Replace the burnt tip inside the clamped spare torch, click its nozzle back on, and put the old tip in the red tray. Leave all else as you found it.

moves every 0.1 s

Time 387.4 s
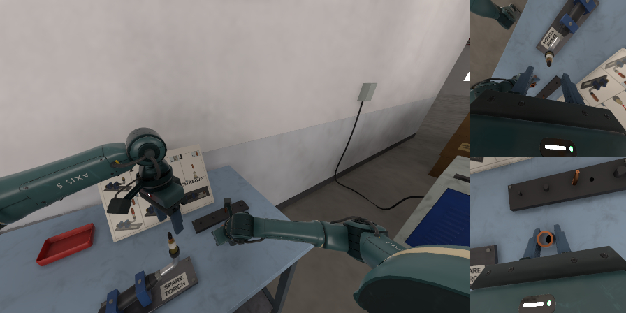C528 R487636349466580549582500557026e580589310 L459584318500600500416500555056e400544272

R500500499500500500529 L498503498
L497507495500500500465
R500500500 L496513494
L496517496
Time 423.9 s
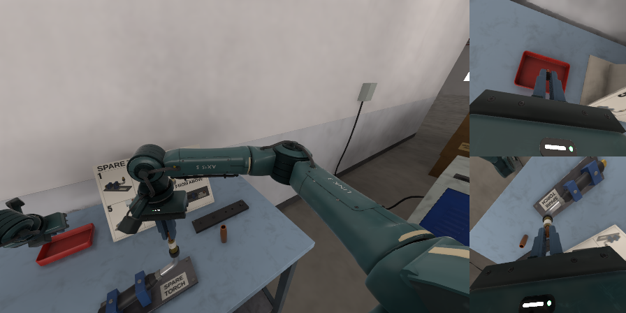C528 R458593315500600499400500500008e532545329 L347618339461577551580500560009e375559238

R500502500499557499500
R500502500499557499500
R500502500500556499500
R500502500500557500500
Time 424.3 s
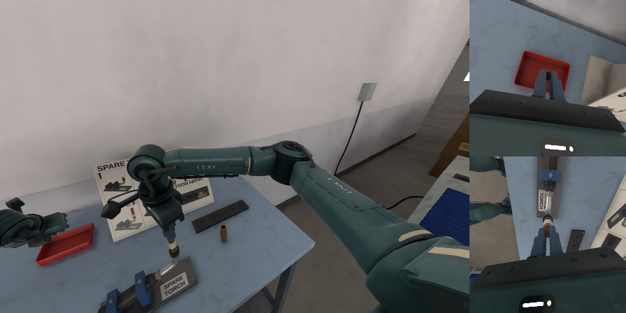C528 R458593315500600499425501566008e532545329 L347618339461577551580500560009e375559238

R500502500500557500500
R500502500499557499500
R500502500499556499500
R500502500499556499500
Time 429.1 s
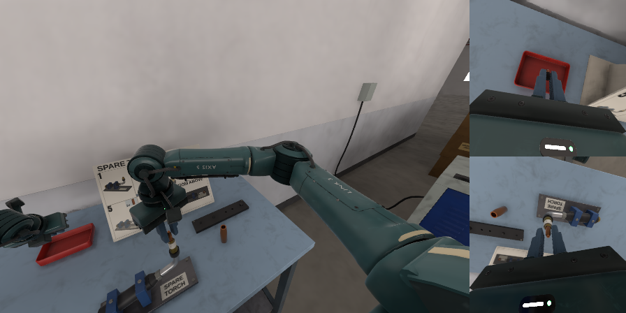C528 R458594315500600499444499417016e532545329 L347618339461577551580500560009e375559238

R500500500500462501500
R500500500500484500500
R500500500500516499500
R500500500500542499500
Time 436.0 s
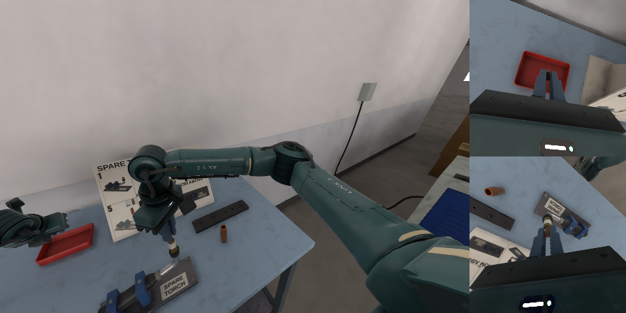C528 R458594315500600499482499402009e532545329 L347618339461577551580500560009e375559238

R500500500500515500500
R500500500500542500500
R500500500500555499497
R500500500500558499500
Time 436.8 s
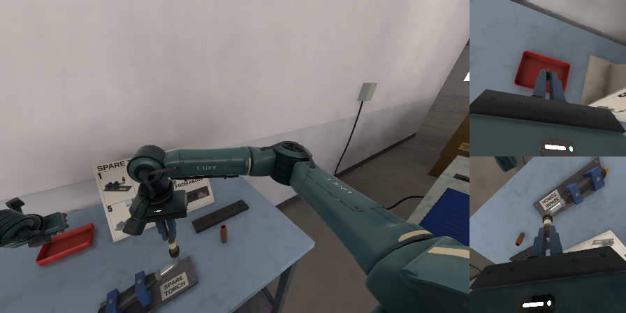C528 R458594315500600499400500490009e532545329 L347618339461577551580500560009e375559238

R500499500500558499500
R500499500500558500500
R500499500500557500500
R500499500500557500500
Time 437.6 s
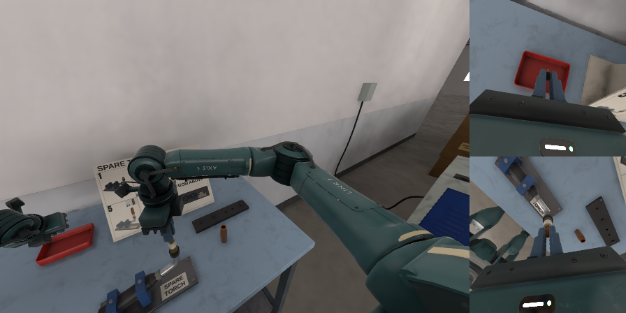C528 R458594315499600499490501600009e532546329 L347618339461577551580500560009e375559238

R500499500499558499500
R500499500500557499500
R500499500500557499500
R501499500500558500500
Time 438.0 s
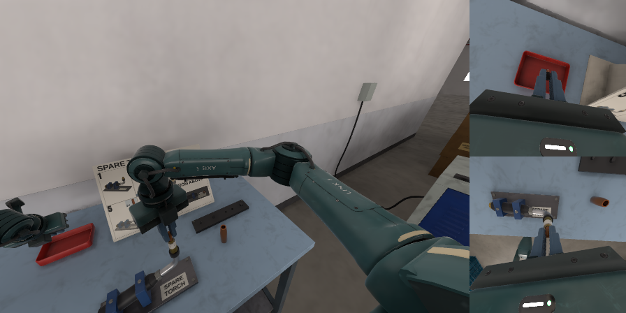C528 R458594315500600499574500567009e532546329 L347618339461577551580500560009e375559238

R501499500500558500500
R500499500499558499500
R500499500499558499500
R500499500500558500500
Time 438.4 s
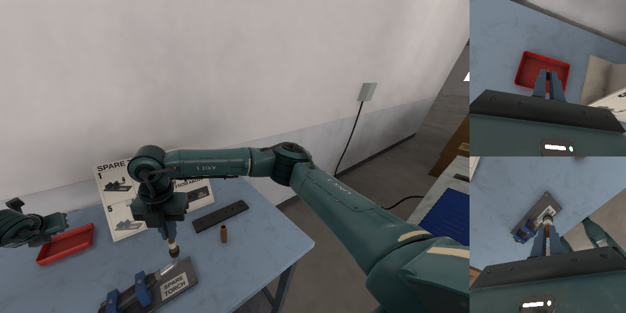C528 R458594315500600499599500489009e532546329 L347618339461577551580500560009e375559238

R500499500500558500500
R500499500500555499500
R500499500499542499500
R500499500500527500500
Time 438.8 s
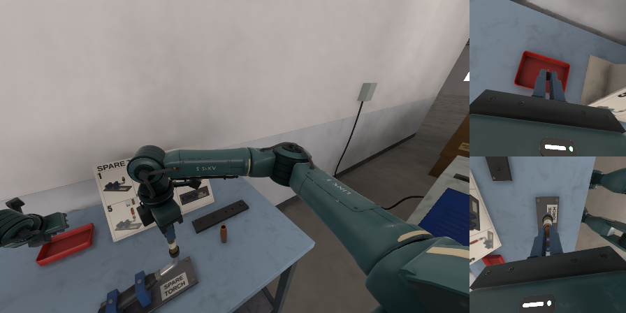C528 R458594315500600499566499425009e532546329 L347618339461577551580500560009e375559238

R500499500500513500500
hold
hold
R500499500500496500508
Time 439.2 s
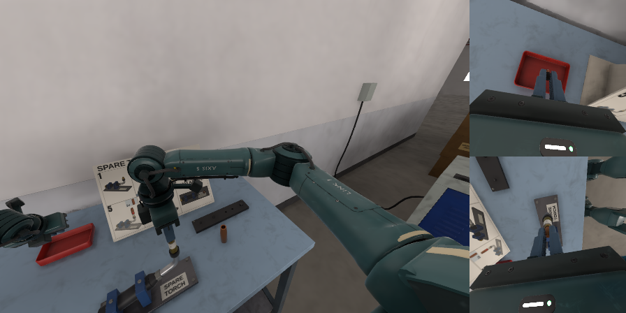C528 R458594315500600499556499417009e532546329 L347618339461577551580500560009e375559238

R500500500500489500500
R500500500500471500500
R500501500500453500500
R500500500500444501500
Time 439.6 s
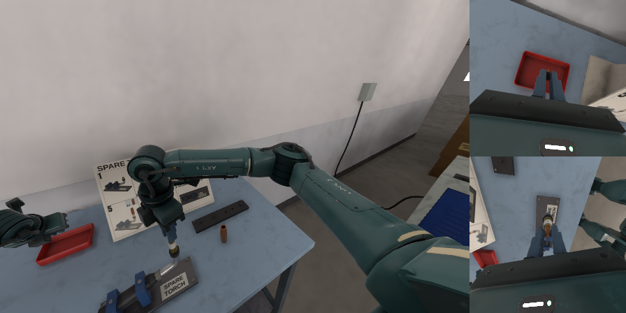C528 R458594315500600499578499437017e532546329 L347618339461577551580500560009e375559238

R500500500500443501500
R500500500500443501500
R500500500500442500500
R500500500501442500500
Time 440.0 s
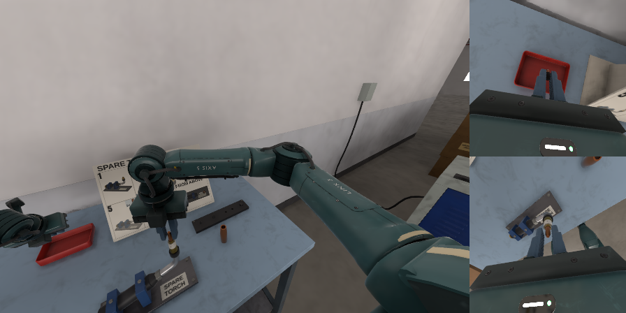C528 R458594315500600499597500525017e532546329 L347618339461577551580500560009e375559238

R500500500501442501500
R500500500500442501500
R501500500500442500500
R500500500500443500500
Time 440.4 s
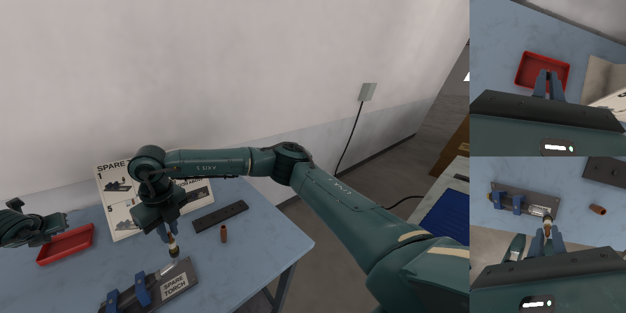C528 R458594315500600499555501584017e532546329 L347618339461577551580500560009e375559238

R500500500500443501500
R500500500500442501500
R500500500500442501500
R500500500500442500500
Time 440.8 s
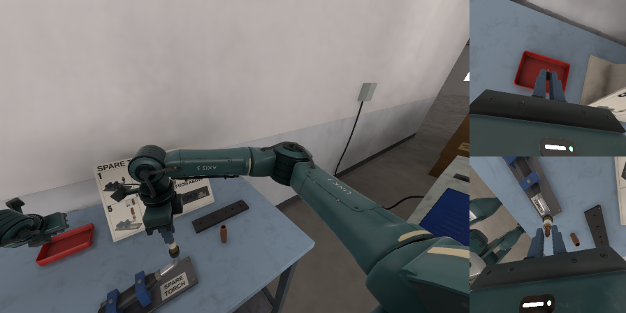C528 R458594315500600499465501594017e532546329 L347618339461577551580500560009e375559238

R500500500500443500500
R500500500500442501500
R500500500500442501500
R500500500501442501500
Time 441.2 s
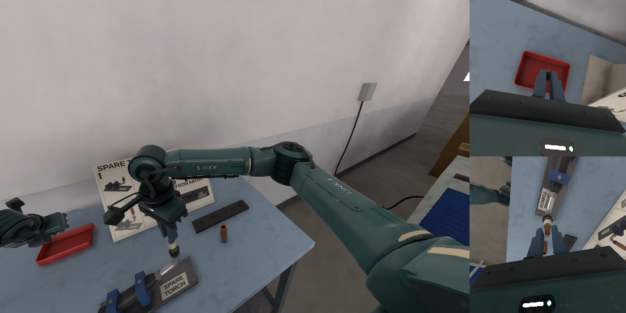C528 R458594315500600499407500537017e532546329 L347618339461577551580500560009e375559238

R500500500501442500500
R500500500500442500500
R500500500500443500500
R500500500500443501500
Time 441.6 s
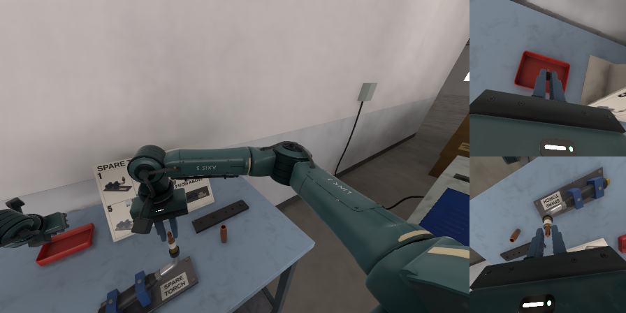C528 R458594315500600499410500456017e532545329 L347618339461577551580500560009e375559238

R500500500500442501500
R500500500500442500500
R500500500500446500490
R500500500500462500500
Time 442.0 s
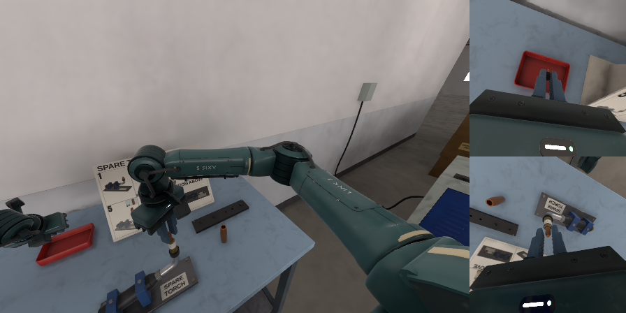C528 R458594315500600499471499404014e532545329 L347618339461577551580500560009e375559238

hold
R500500500501515500500
R500500500500542500500
R500500500500555500497
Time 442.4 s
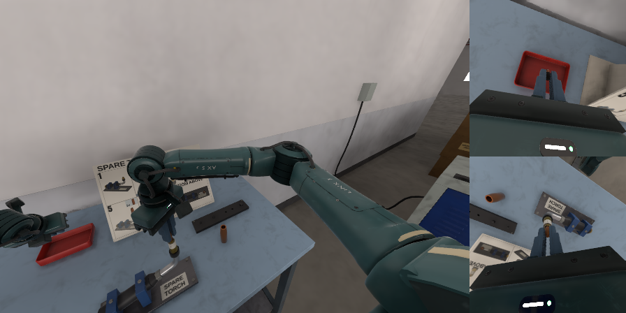C528 R458594315500600499468499405009e532545329 L347618339461577551580500560009e375559238

R501500500500558500500
R501500500500558499500
R500500500499558499500
R500500500499557500500
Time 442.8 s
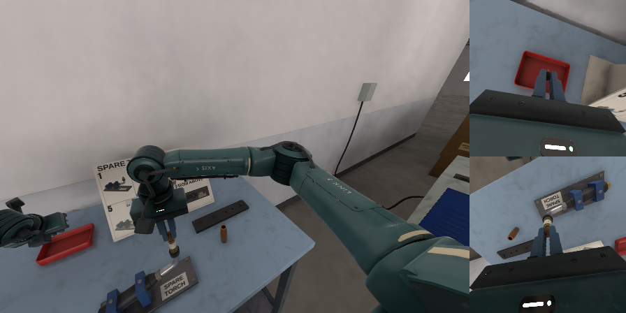C528 R458594315500600499405500470008e532545329 L347618339461577551580500560009e375559238

R500499500500558500500
R500499500500558500500
R500499500500558500500
R500499500500557500500
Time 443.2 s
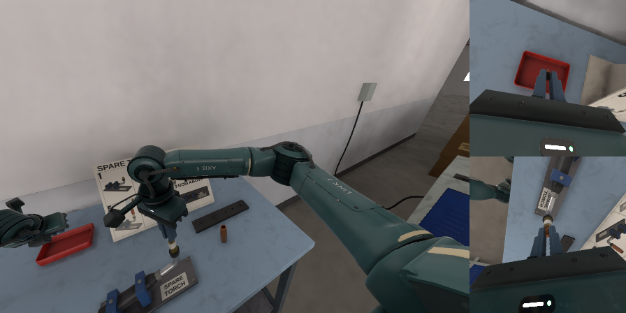C528 R458594315500600499409500541008e532546329 L347618339461577551580500560009e375559238

R500499500499557500500
R500499500499558500500
R500499500500558500500
R500499500500558499500
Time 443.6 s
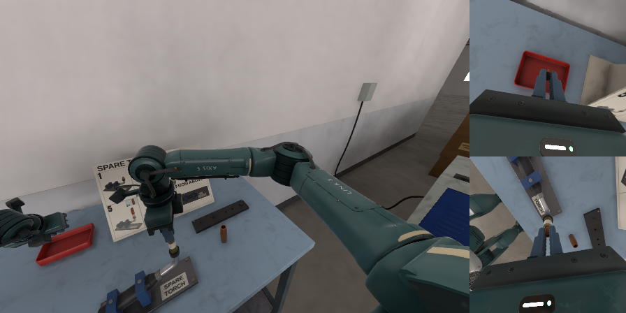C528 R458594315500600499470501595008e532546329 L347618339461577551580500560009e375559238

R500499500500558499500
R500499500499558499500
R500499500499557500500
R500499500500557500500
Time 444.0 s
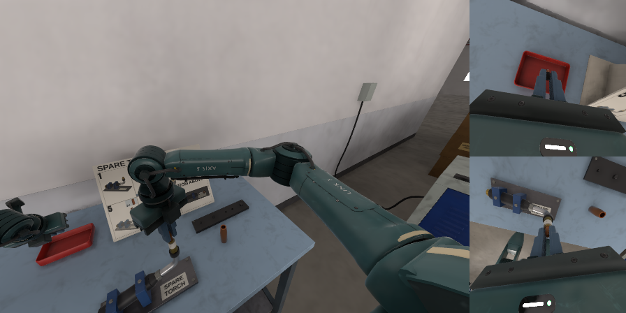C528 R458594315500600499559501581008e532546329 L347618339461577551580500560009e375559238

R500499500500558499500
R500499500499558499500
R500499500499557500500
R500499500500557500500
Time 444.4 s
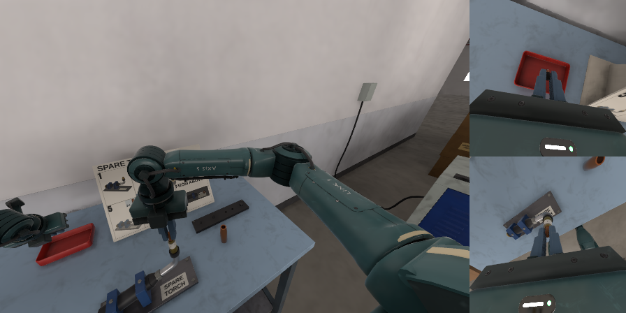C528 R458594315500600499599500511008e532546329 L347618339461577551580500560009e375559238

R500499500500558500500
R500499500500558500500
R500499500499555500500
R500499500499543500500
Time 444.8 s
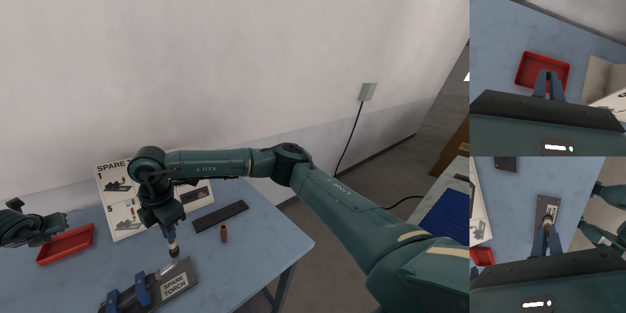C528 R458594315500600499575500434008e532546329 L347618339461577551580500560009e375559238

R500499500500527500500
R500499500500513499500
hold
hold
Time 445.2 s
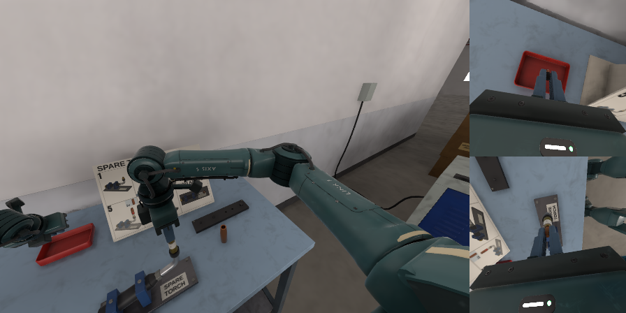C528 R458594315500600499556499417008e532546329 L347618339461577551580500560009e375559238

R501499500500496500508
R501500500500489500500
R500501500500471500500
R500501500500454500500
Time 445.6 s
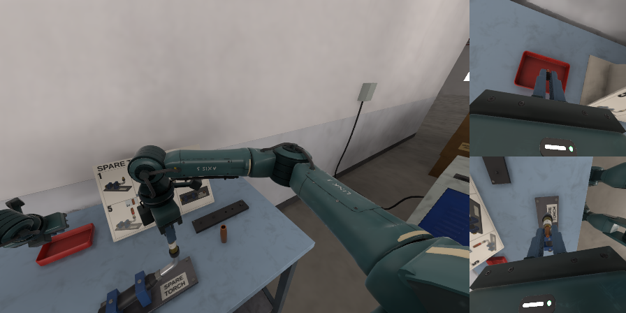C528 R458594315500600499571499430016e532546329 L347618339461577551580500560009e375559238

R500500500500445501500
R500500500500443501500
R500500500500443500500
R500500500501442500500
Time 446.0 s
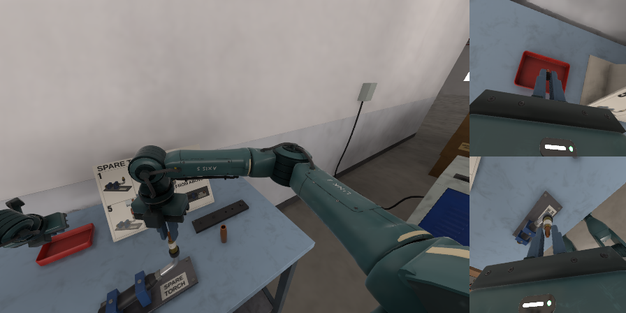C528 R458594315500600499600500503016e532546329 L347618339461577551580500560009e375559238

R500500500500442501500
R500500500500443501500
R500500500500443501500
R500500500501442501500
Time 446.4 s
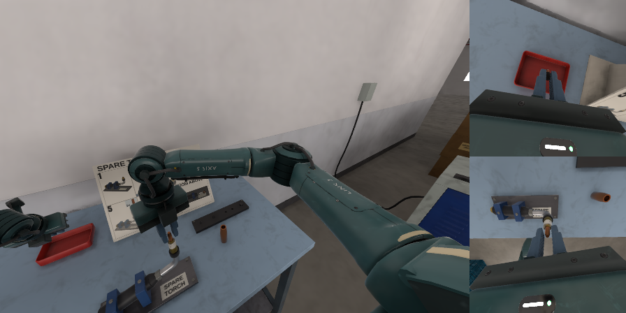C528 R458594315500600499565501576016e532546329 L347618339461577551580500560009e375559238

R500500500500443500500
R500500500500443500500
R500500500500443500500
R500500500500443501500
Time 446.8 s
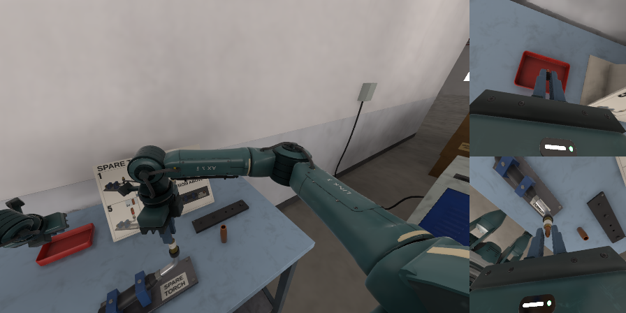C528 R458594315500600499487501599016e532546329 L347618339461577551580500560009e375559238

R500500500500443501500
R500500500500443501500
R500500500500443501500
R500500500500442500500
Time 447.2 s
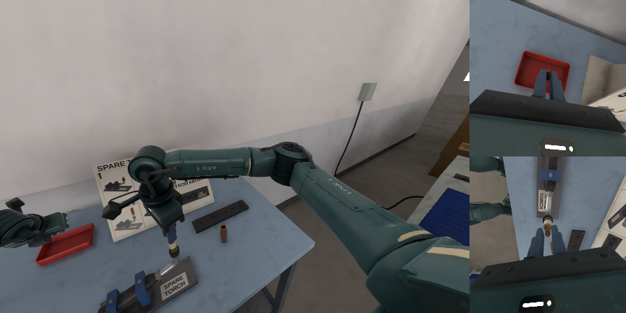C528 R458594315500600499418501558016e532546329 L347618339461577551580500560009e375559238

R500500500501442500500
R500500500501443501500
R500500500500443501500
R500500500500446500484
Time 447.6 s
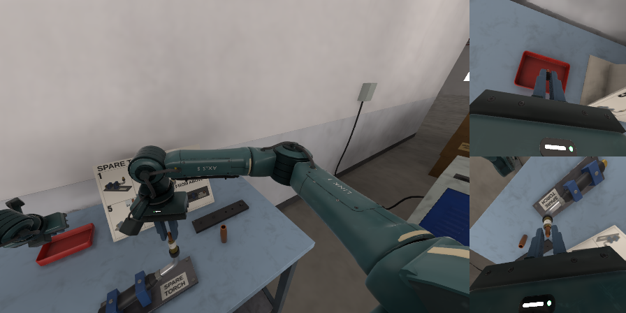C528 R458594315500600499402499479016e532546329 L347618339461577551580500560009e375559238

R500500500500462500500
hold
R500500500500515500500
R500500500500542499500
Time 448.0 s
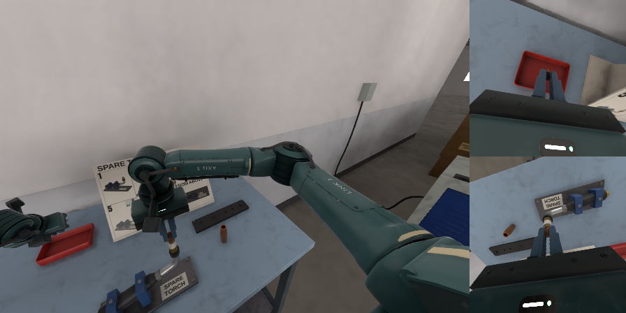C528 R458594315500600499410499455008e532546329 L347618339461577551580500560009e375559238

R500500500500555499500
R500500500500557500500
R500500500500557500500
R500499500499557500500
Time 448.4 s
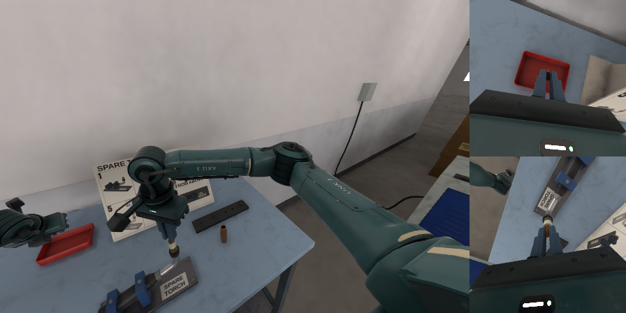C528 R458594315500600499406500534008e532546329 L347618339461577551580500560009e375559238

R500499500499557499500
R500499500500557499500
R500499500500557500500
R500499500500558500500
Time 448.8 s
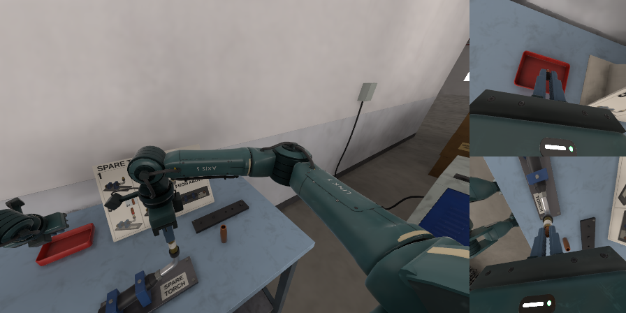C528 R458594315500600499461501592008e532546329 L347618339461577551580500560009e375559238

R500499500500558499500
R500499500500557499500
R500499500499557499500
R500499500499557499500
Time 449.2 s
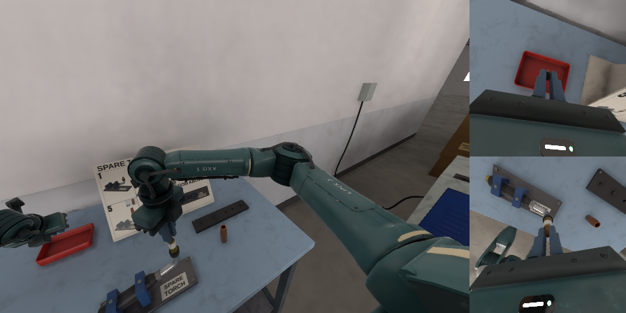C528 R458594315500600499533501595008e532546329 L347618339461577551580500560009e375559238

R500499500500557499500
R500499500500557500500
R500499500500558500500
R500499500499558500500
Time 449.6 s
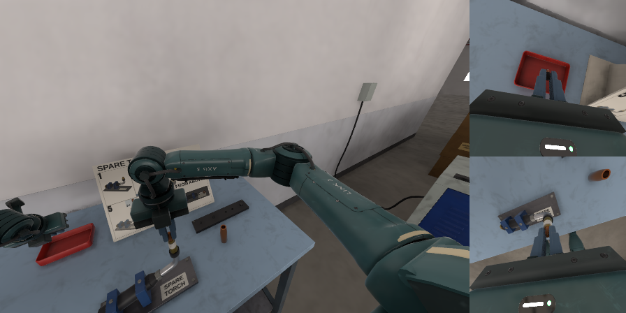C528 R458594315500600499595500530008e532546329 L347618339461577551580500560009e375559238

R500499500499558499500
R500499500499558499500
R500499500500557500500
R500499500500555500500
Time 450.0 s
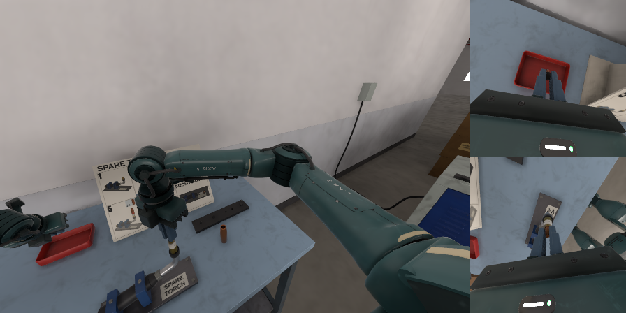C528 R458594315500600499587500450008e532546329 L347618339461577551580500560009e375559238

R500499500500543499500
R500499500500528499500
R500499500500513500500
hold
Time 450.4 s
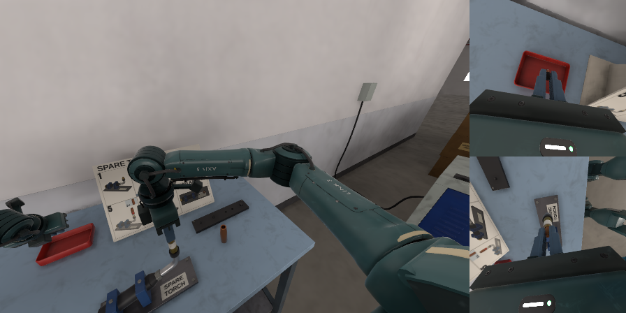C528 R458594315500600499557499418008e532546329 L347618339461577551580500560009e375559238

R500500500500501500500
hold
hold
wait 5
R500501500500496500514
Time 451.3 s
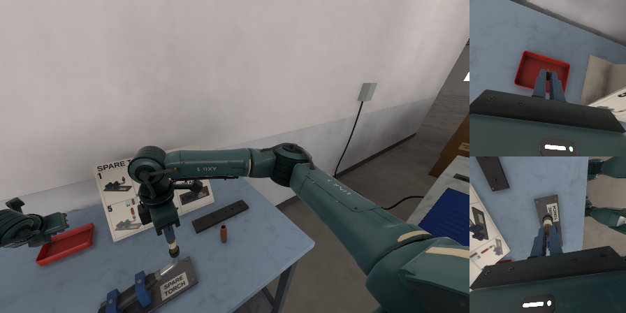C528 R458594315500600499557500418008e532547329 L347618339461577551580500560009e375559238

R500501500500490500508
R500501500500474500500
R500500500500459500500
R500499500500451500500
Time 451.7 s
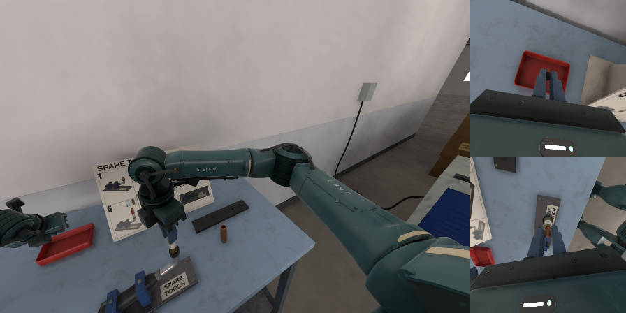C528 R458594315500600499586500449016e532547329 L347618339461577551580500560009e375559238

R500499500500450500500
R500500500500450501500
R500500500500450501500
R500500500500450501500
